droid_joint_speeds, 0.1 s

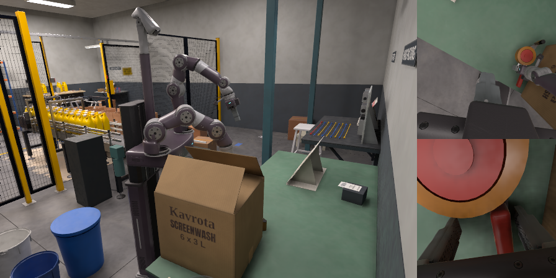R joints -22 66 41 64 1 10 -149, 397 -49 21, -1 0 -100, -15 -99 0, 80. L joints 0 -13 18 118 0 37 0, 398 190 501, 34 0 -94, -1 -100 0, 0. Torso joints 817. Base. Camera 590 -1216 806, -25 93 -29, 97 25 -3

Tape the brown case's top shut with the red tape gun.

[-0.01, 0.00, 0.00, 0.01, -0.03, 0.01, 0.03, 0.57, 0.00, 0.00, 0.00, 0.00, 0.00, 0.00, 0.00, 1.00, 0.000, 0.000, 0.000, 0.00]
